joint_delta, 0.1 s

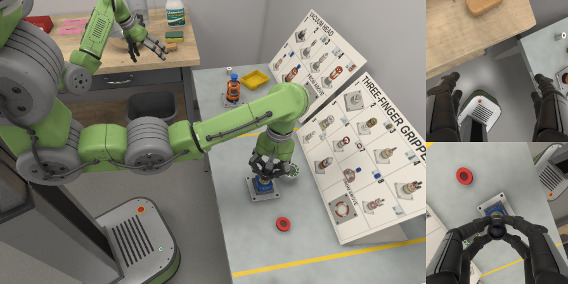R joints 21 -7 74 42 127 139 -21, 501 -355 106, 0 0 -100, -60 80 0, 15, tips 18 -15 145, 18 16 145, -18 15 146, -18 -15 145. L joints 29 -21 55 93 138 140 -128, 458 353 138, 35 -3 -94, 59 -77 25, 126, tips 18 74 147, 18 -74 147, -18 -74 147, -18 74 147. Torso joints 761. Base. Camera 152 -595 690, 36 54 -76, 83 -56 0

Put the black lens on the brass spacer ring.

R500487541456525465245499t501500500i500500500m500500499r500500500 B500500500
